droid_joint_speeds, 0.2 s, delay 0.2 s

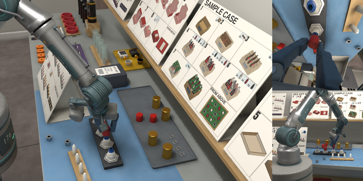R joints 15 38 102 29 51 -126, 564 -48 97, -2 39 -92, -100 0 2, 29. Torso joints 167. Base. Camera 713 -993 881, -2 84 -54, 100 4 2

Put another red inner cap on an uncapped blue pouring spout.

[0.01, 0.07, -0.01, 0.02, -0.05, -0.05, 1.00, 0.000, 0.000, 0.000, 0.00]
